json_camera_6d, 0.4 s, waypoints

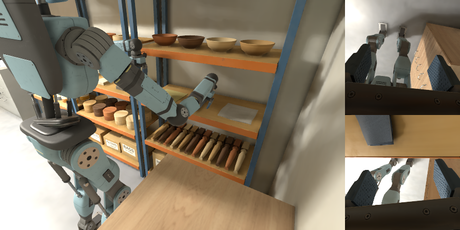R 191 -83 1208, -26 75 62, 82 51 -28, 94. L -221 -275 1204, 0 87 50, 85 26 -45, 94. Camera 1578, 0 -87 -50
{"right": {"position": [0.191, -0.083, 1.208], "rotation": [0.519, -0.431, 0.738, 0.815, 0.508, -0.277], "gripper": 0.094}, "left": {"position": [-0.221, -0.275, 1.204], "rotation": [0.519, -0.428, 0.740, 0.855, 0.257, -0.451], "gripper": 0.094}}

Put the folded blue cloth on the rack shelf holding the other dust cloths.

{"right": {"position": [0.187, -0.079, 1.203], "rotation": [0.521, -0.429, 0.738, 0.814, 0.509, -0.279], "gripper": 0.094}, "left": {"position": [-0.221, -0.274, 1.205], "rotation": [0.519, -0.428, 0.740, 0.855, 0.257, -0.451], "gripper": 0.094}}
